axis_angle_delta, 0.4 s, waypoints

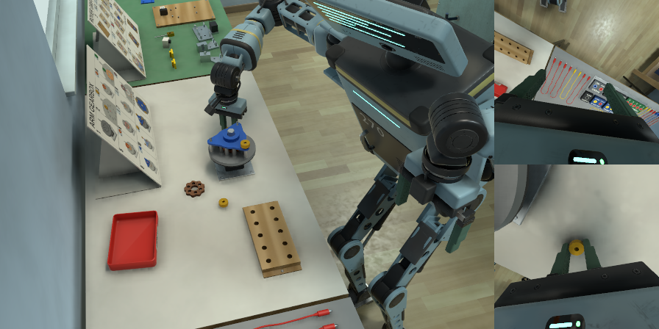R 341 -449 839, 0 0 -100, 61 -79 0, 26. L 367 361 1221, 0 0 -100, 0 100 0, 110. Base. Camera 885 712 1894, -33 -64 -69, -87 49 -4

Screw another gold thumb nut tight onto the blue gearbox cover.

right position: 0.1 0.3 3.1; rotation: 0.00 0.00 1.00 13.5; gripper: 0.1
left position: 0.0 0.0 0.0
base: 0.0 0.0 0.0
